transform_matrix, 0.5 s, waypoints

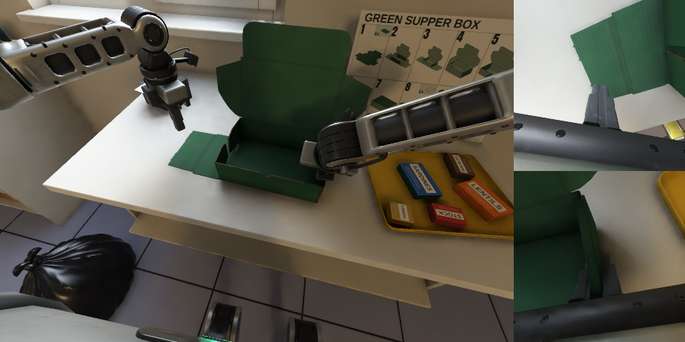R 484 -90 26, 54 -7 -84, -12 -99 1, 9. L 504 279 91, 0 -1 -100, -64 -77 1, 0. Base. Camera 115 13 427, 63 11 -77, 17 -99 0
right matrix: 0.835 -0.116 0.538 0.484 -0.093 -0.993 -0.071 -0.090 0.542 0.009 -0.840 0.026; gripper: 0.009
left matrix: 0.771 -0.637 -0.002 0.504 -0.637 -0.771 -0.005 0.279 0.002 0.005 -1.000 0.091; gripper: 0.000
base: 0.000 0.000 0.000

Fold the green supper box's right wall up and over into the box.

right matrix: 0.828 -0.125 0.547 0.483 -0.092 -0.992 -0.089 -0.125 0.553 0.023 -0.833 0.013; gripper: 0.007
left matrix: 0.994 -0.107 -0.004 0.512 -0.107 -0.994 0.003 0.294 -0.004 -0.002 -1.000 0.052
